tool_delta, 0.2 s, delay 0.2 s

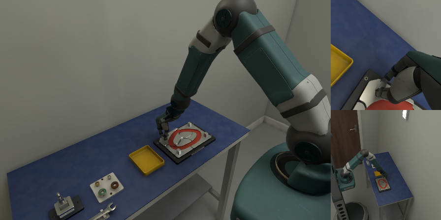R -29 602 713, 2 99 -15, -57 13 81, 3, tips 15 34 125, 16 58 125, 7 45 62. Camera 643, -2 54 84, 100 4 0

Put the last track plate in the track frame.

R498498503496500500497t506533485i506470484m500500500
